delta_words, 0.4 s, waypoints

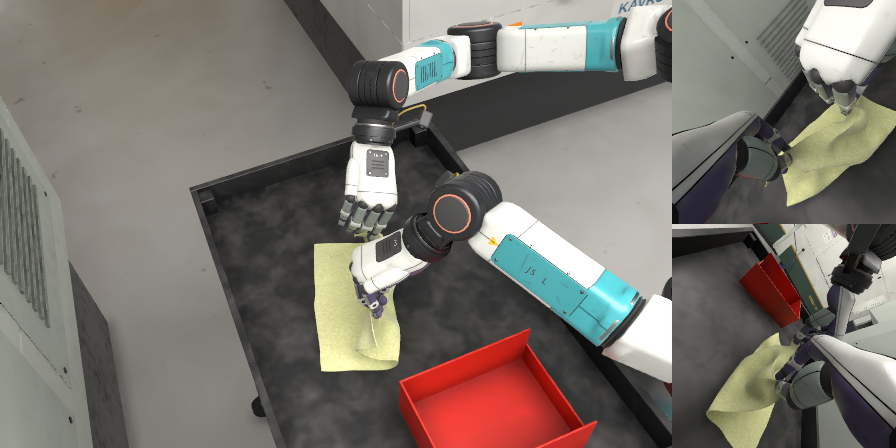R -10 752 664, -30 95 -7, 14 -3 -99, 0, tips 16 48 120, 21 61 123, 4 46 123, -13 49 119, -28 51 106. L 5 755 541, 0 100 0, 100 0 -1, 0, tips 16 -53 120, 22 -66 123, 4 -45 122, -13 -51 119, -28 -53 107. Camera 1698, -6 74 67, 100 8 0

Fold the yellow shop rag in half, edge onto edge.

R right 21 up 6 away 7 cw 3t501513493i499491498m500496498l500500500 L right 13 up 6 away 7 cw 2 tipleft 2t501483491i499512497m500503498r500500500l500500500
